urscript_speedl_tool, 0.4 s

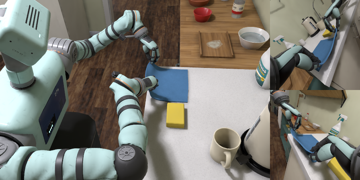R 12 677 688, 1 89 46, 90 -21 39, 0, tips 13 29 105, 19 42 105, 3 43 105. L 33 678 855, 9 97 -22, -76 21 61, 0, tips 12 -34 104, 19 -41 105, 4 -42 106. Camera 737, -4 71 71, 100 6 0

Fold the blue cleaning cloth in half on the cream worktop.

speedl(in_tool([-0.012, 0.023, -0.012, 0.01, 0.06, 0.14]), a=5) # right
rq_move(255) # right
set_thumb([0.000, 0.000, 0.000]) # right
set_index([0.000, 0.000, 0.000]) # right
set_middle([0.000, 0.000, 0.000]) # right
speedl(in_tool([-0.015, -0.027, -0.010, -0.11, 0.02, -0.11]), a=5) # left
rq_move(255) # left
set_thumb([0.000, 0.000, 0.000]) # left
set_index([0.000, 0.000, 0.000]) # left
set_middle([0.000, 0.000, 0.000]) # left
